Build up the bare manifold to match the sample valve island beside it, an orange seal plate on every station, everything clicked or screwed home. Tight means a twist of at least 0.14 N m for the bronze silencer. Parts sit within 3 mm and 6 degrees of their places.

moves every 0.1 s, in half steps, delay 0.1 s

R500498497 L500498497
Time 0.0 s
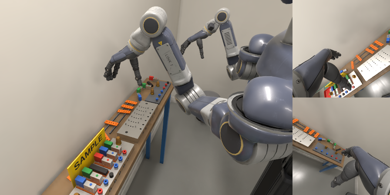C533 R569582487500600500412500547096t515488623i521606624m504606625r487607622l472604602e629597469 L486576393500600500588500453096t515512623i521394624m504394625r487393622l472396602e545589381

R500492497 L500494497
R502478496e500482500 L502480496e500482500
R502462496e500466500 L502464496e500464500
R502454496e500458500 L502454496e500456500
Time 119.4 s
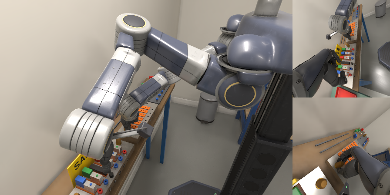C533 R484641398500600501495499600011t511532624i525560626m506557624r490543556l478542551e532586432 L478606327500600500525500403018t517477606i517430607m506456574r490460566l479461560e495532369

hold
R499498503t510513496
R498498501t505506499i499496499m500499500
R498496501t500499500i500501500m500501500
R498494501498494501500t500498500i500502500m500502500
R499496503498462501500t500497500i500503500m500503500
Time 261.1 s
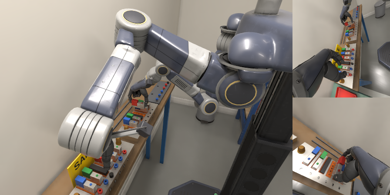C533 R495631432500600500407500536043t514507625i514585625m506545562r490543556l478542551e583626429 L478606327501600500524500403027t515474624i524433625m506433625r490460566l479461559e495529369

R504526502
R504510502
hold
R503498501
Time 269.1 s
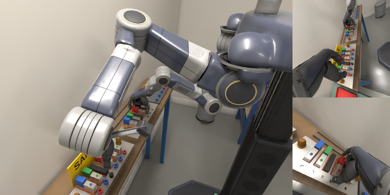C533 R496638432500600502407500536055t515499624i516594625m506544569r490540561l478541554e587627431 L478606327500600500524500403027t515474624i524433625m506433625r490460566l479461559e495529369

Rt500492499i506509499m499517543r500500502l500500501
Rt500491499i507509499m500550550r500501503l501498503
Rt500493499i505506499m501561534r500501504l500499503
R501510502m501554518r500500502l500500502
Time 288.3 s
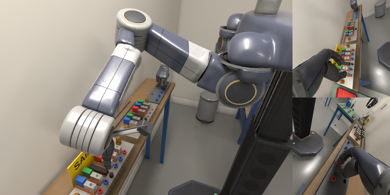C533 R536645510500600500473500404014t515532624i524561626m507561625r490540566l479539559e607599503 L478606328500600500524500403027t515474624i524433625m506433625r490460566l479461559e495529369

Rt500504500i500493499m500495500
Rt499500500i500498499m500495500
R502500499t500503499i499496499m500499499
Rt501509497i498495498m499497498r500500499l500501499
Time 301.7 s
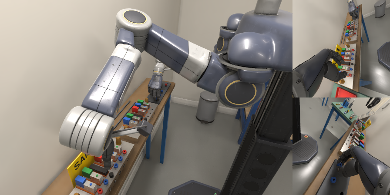C533 R523645473500600500471500404007t515534624i524556625m506557625r490540561l479540555e601606497 L478606328500600500524500403027t515474624i524433625m506433625r490460566l479461559e495529369

Rt500510497l500500498
R502494499r500501497l500501498
R502478499t500510497m500494497l500501498
R502458496l500501498
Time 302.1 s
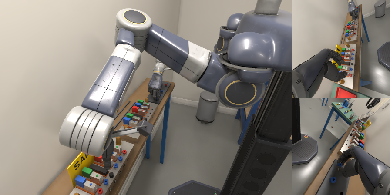C533 R522643473500600500471500404007t515535624i524556625m506557625r490541558l479541553e601605498 L478606328500600500524500403027t515474624i524433625m506433625r490460566l479461559e495529369

R500442484t500511497r500501498
R495436464l500501499e479480516
R490452434r499501499e473488509
R483476410e464502497
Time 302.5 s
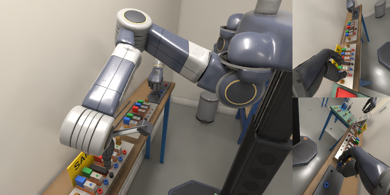C533 R521631465500600500471500404007t515535624i524556625m506557625r490542556l478542551e597602500 L478606328500600500524500403027t515474624i524433625m506433625r490460566l479461559e495529369

R480492401t500512496i498494498r499502500e457508490
R480496401m499493497e455508486
R479500403e452508484
R478502404i499494498e444506483
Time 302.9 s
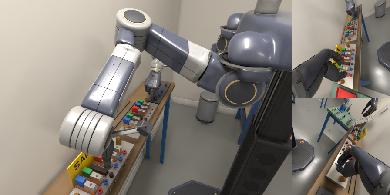C533 R516630443501600501471501404006t515535624i523556625m506556625r489543556l478542551e587603498 L478606328500600500524500403027t515474624i524433625m506433625r490460566l479461559e495529369

R472500406e436500481
R465498407e430496478
R463498411e427492473
R461502416e431492468
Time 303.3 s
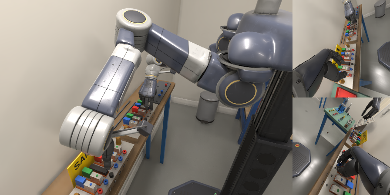C533 R509630423501600501471501404006t515535624i524556625m505556625r489543556l478542551e571602492 L478606328500600500524500403027t515474624i524433625m506433625r490460566l479461559e495529369

R467514434e448496470
R475526457e473504476
R488530479e494510485
R497526495e506510494
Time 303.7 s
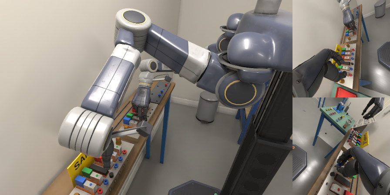C533 R503635412501600501471501404006t515535624i524556625m505556625r489543556l478542551e563602487 L478606327500600500524500403027t515474624i524433625m506433625r490460566l479461559e495529369

R502514503
R504504502499500503500
R503500501
hold
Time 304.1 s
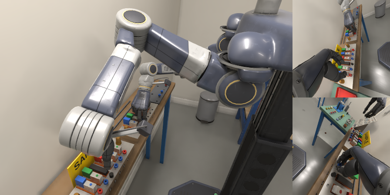C533 R503637412500600500471500404006t515535624i524556625m505556625r489543556l478542551e564603487 L478606327500600500524500403027t515474624i524433625m506433625r490460566l479461559e495529369

Rt499512496
hold
hold
hold
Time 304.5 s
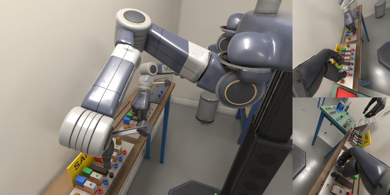C533 R503637412500600500471500404006t514535624i524556625m505556625r489543556l478542551e564603487 L478606327500600500524500403027t515474624i524433625m506433625r490460566l479461559e495529369

hold
hold
R504498502
hold
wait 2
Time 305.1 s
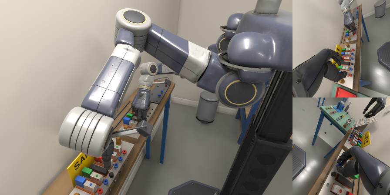C533 R503637412500600500471500404005t514535624i524556625m505556625r489543556l478542551e565603487 L478606327500600500524500403027t515474624i524433625m506433625r490460566l479461559e495529369

R501502497
R498504497
R499506498
R500506500
R503506501
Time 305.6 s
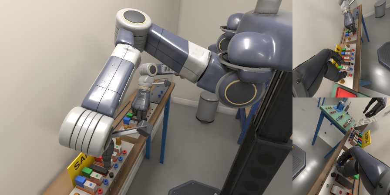C533 R502638412500600500471500404005t514535624i524556625m505556625r489543556l478542551e564604486 L478606327500600500524500403027t515474624i524433625m506433625r490460566l479461559e495529369

R503504501
R503502501
hold
hold
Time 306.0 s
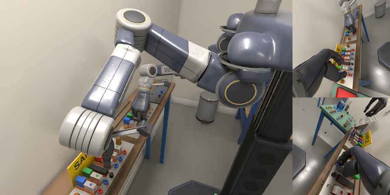C533 R502639412500600500471500404005t514535624i524556625m505556625r489543556l478542551e565604486 L478606327500600500524500403027t515474624i524433625m506433625r490460566l479461559e495529369

Rt501512496i499496499m500493496
Rt501509497i499497499m500494497
R504500502t500503499i500499499m500498499
Rt500499500i500500499m500501500
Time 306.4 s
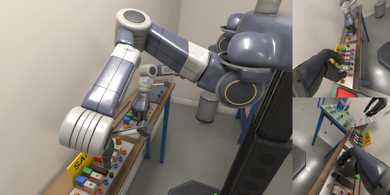C533 R502639412500600500471500404006t514535624i524556625m505556625r489543556l478542551e565604486 L478606327500600500524500403027t515474624i524433625m506433625r490460566l479461559e495529369

R504500502498500501500t499498500i500502500m500502500
Rt500497500i500503500m500503500
Rt500496500i500504500m500504500
R502498499t500497500
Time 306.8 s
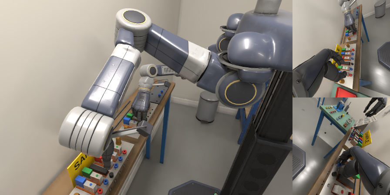C533 R503639412499600499471499404012t514532624i524559625m505559625r489543556l478542551e566605486 L478606327500600500524500403027t515474624i524433625m506433625r490460566l479461559e495529369

Rt500499500i500503500m500503500r500499502l500499501
R501496502t501497500i500505500m500505500r500498503l501498503
R502478503t501496500i500506500m501506500r501497504l501498506
R507460512r500500504l500499504
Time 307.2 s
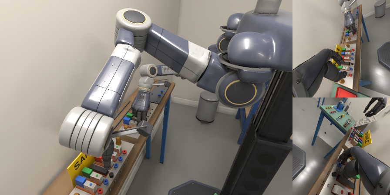C533 R502639412499600499471499404020t514529624i524564625m505565625r490542559l478540553e565604487 L478606327500600500524500403027t515474624i524433625m506433625r490460566l479461559e495529369

R520466546i500503501r500500504
R530482582r500500504l500500502e551498537
R538492598r500500502
R537496601r500500502 L504498502
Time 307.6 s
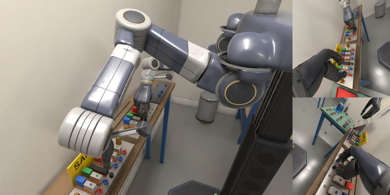C533 R508632427499600499471499404026t515526624i524568626m506568625r490541564l478540558e575604493 L478606327501600500524500403027t515474624i524433625m506433625r490460566l479461559e495529369

R537498601501498497500l501500501
R539498600e562496524
R540500602r500499501l500500501e561492523
R539502604e558492517
